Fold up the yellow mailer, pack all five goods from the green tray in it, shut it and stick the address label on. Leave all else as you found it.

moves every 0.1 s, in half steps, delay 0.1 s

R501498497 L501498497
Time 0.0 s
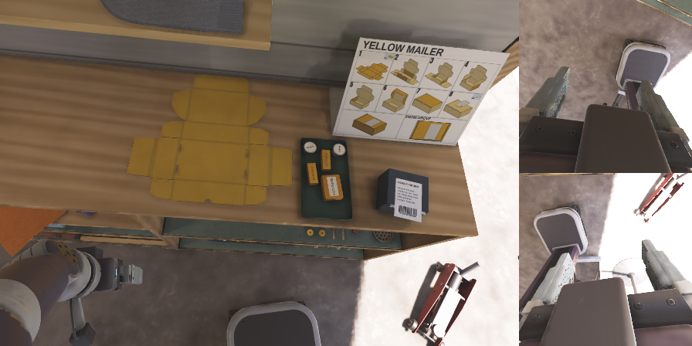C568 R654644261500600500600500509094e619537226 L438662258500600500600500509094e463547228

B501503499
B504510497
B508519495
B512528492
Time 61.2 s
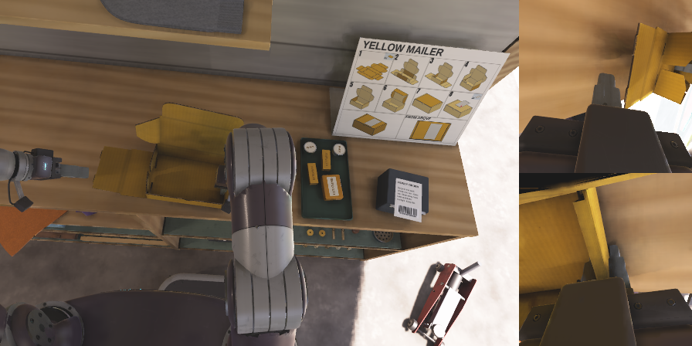C568 R492710319479598502597521491013e506590289 L400695327560577521580442485000e382590286

hold
hold
hold
L523512495497502499500
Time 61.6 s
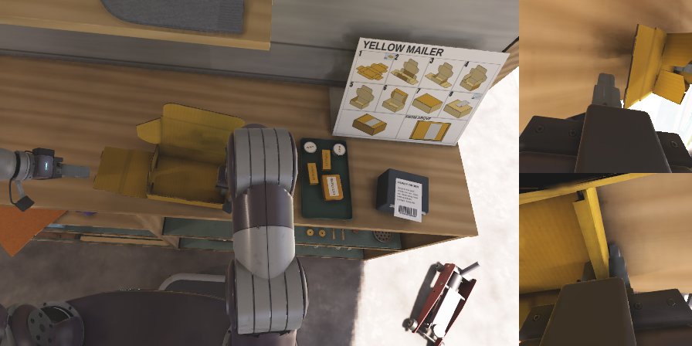C568 R493710319479598502597521491013e506590289 L400695327560577521580442485000e382590286

L544526495496502498500
L551528495496502498500
R502498499500500500500 L549522496498502497500
R501498497500500493500 L537506496496502498500
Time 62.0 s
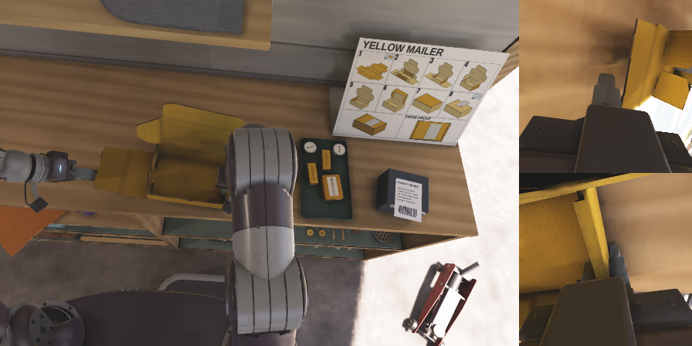C568 R493710319479598502597521491013e506590289 L408700327562577518579440485000e385593290

R501500497500500484500 L524488497
R499498498499500479500 L521480496494502501500
R499498498498500478500 L527480498491502505514
R502500499499498475500 L537476496492502510507
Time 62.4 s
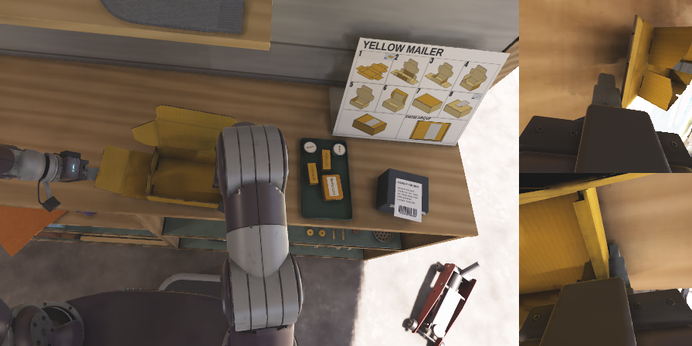C568 R493710319489599501599511491013e502589289 L414699326562577514578439486000e389592291

R504500500499498475500 L546470495491502512521
R503500498500500481500 L552464497494502518500
R503500498500500488500 L554462500499500522540
L551468499500498519530
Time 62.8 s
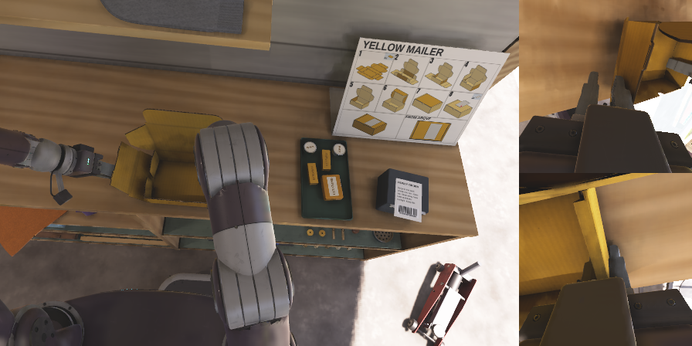C568 R493710319503600500600497491013e497589289 L423693326554584509584447488033e400584289

L549476496501500513532
R501500497499498494500 L545496494501500509500
R498500497499500498500 L545516494501500506490
R495498499501500502500 L544528495501500509500
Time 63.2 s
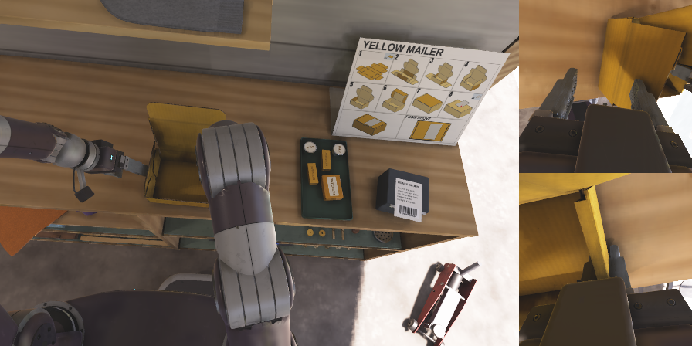C568 R493710319503600500600497491013e497589290 L433689325543590510590459489075e411577285

R497498499499498503500 L536534494500498519481
R498498501499498503500 L526532493501498532500
L513532494502498541497
L505528497501498537500
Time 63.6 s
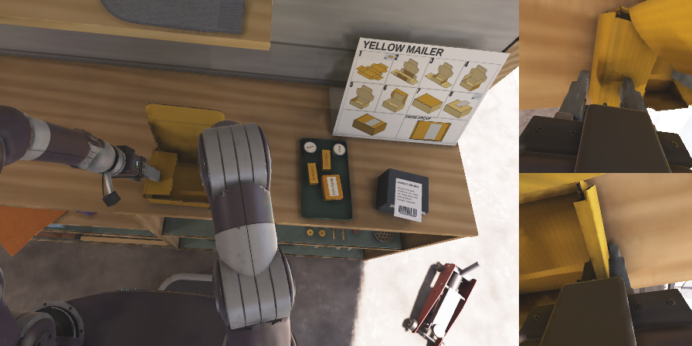C568 R493710319501600500600500491013e498589290 L441696324529595511596473490045e421579287

L499530498499498529500
L496532498498498524500
L495536499497500523500
L493542497495500519500
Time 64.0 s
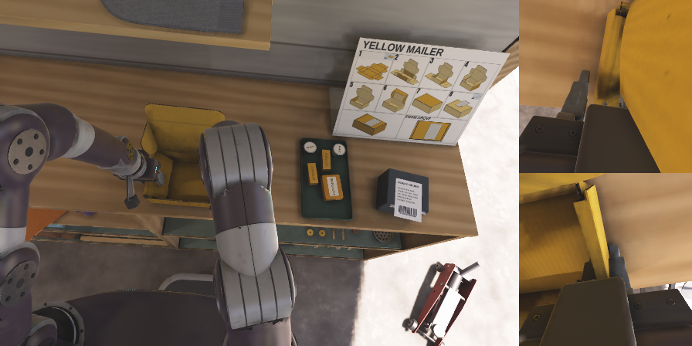C568 R493710319500600500600500491013e498589290 L442701324506599511599495491043e431580291

L493536497497498514500
L495518499498500508500
L493502500499500503489
L492498498
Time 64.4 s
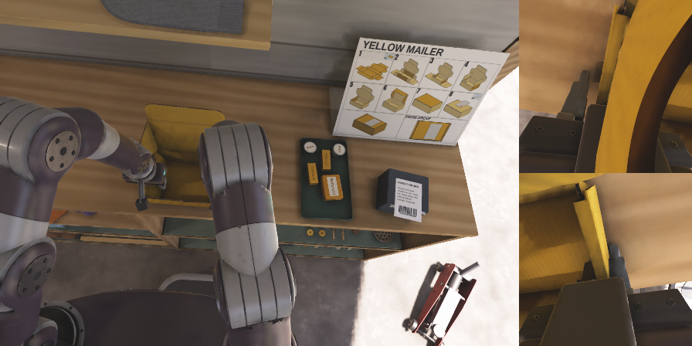C568 R493710319500600500600500491013e498589290 L441708324496600509599505491043e435586294

L492498498501500502466
L493498500
hold
hold
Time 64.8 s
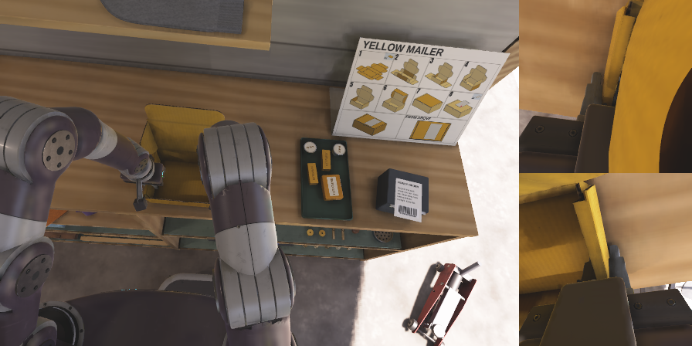C568 R493710319500600500600500491013e498589290 L440708324497600509600504491014e434586294

L497502499499500503497
L497506499
L496510500
L496514500
